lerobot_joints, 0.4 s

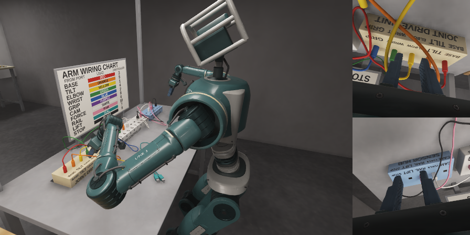R joints 60 88 -54 84 90 -76 -4, 446 -581 193, 35 0 -94, 0 100 0, 30. L joints 50 43 -58 115 33 -85 60, 521 180 107, 60 0 -80, -1 100 0, 30. Torso joints 403. Base. Camera -63 753 598, 30 -87 -39, -94 -33 3
{"right_j1.pos": 60.3, "right_j2.pos": 88.2, "right_j3.pos": -53.8, "right_j4.pos": 84.1, "right_j5.pos": 90.1, "right_j6.pos": -76.3, "right_j7.pos": -4.5, "right_grip.pos": 27, "left_j1.pos": 49.8, "left_j2.pos": 42.9, "left_j3.pos": -58.1, "left_j4.pos": 115.4, "left_j5.pos": 32.6, "left_j6.pos": -84.6, "left_j7.pos": 59.8, "left_grip.pos": 27, "t1.pos": 403.4, "forward.pos": 0.0, "left.pos": 0.0, "turn_left.pos": 0.0}

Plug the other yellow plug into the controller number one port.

{"right_j1.pos": 60.3, "right_j2.pos": 88.2, "right_j3.pos": -53.8, "right_j4.pos": 84.1, "right_j5.pos": 90.1, "right_j6.pos": -76.3, "right_j7.pos": -4.5, "right_grip.pos": 27, "left_j1.pos": 61.2, "left_j2.pos": 28.1, "left_j3.pos": -58.2, "left_j4.pos": 95.7, "left_j5.pos": 61.1, "left_j6.pos": -105.1, "left_j7.pos": 56.1, "left_grip.pos": 18, "t1.pos": 403.3, "forward.pos": 0.0, "left.pos": -0.1, "turn_left.pos": 0.0}
